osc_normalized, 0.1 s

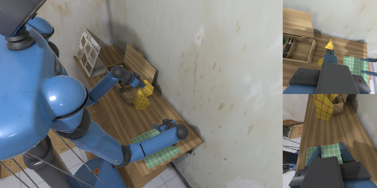R 517 -104 940, 0 78 -62, 100 1 0, 60. L 527 123 1080, 67 1 -74, 1 -100 0, 2. Base. Camera 78 -659 1900, 35 62 -71, 87 -50 -1

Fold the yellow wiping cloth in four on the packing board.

[0.000, 0.000, 0.000, 0.000, 0.000, 0.000, -0.27, -0.002, -0.008, 0.000, -0.005, -0.003, -0.004, 0.99, 0.000, 0.000, 0.000]
